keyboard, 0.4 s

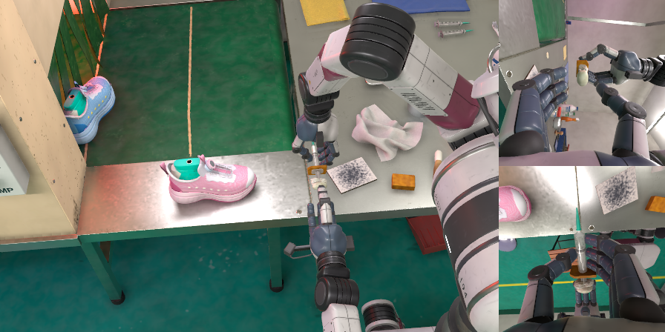R 89 1118 897, 0 100 0, 100 0 5, 10, tips 0 -15 144, 23 12 146, 0 12 146, -23 12 146. L 94 1125 772, -6 0 100, 0 -100 0, 45, tips 0 32 145, 23 -31 147, 0 -31 147, -23 -31 147. Camera 1322, -5 79 62, 100 6 0

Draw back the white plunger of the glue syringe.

R> x10 L> a1 w24 x3 index 0 1 0 middle 0 1 0 ring 0 1 0
